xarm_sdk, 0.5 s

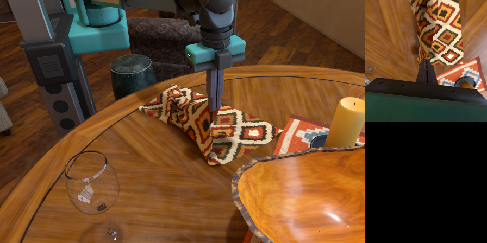R 346 -739 152, -1 0 -100, 98 21 -1, 2. Camera 171 -1328 580, 12 78 -62, 98 -19 -5
arm.set_servo_cartesian([345.9, -739.4, 152.0, -179.7, 0.0, 102.0])
arm.set_gripper_position(12)

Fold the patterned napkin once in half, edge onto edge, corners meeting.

arm.set_servo_cartesian([461.7, -723.6, 131.0, -180.0, -0.1, 118.1])
arm.set_gripper_position(22)
